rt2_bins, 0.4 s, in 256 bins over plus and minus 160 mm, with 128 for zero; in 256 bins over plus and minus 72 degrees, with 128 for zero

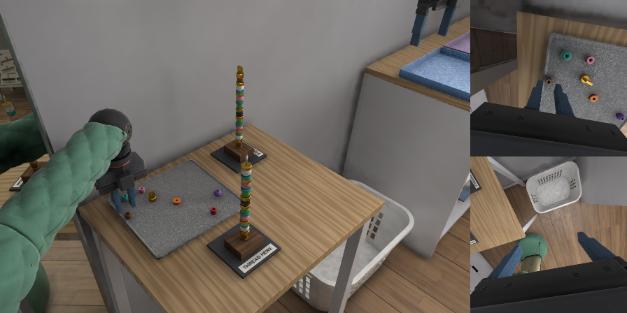R 594 -440 363, 0 0 -100, 0 -100 0, 110. L 814 312 50, 0 0 -100, 0 -100 0, 23. Base. Camera 106 528 712, 64 -49 -60, -60 -80 1

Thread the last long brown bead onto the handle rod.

0 128 128 128 128 128 128 0 127 127 111 128 128 128 201 128 128 128
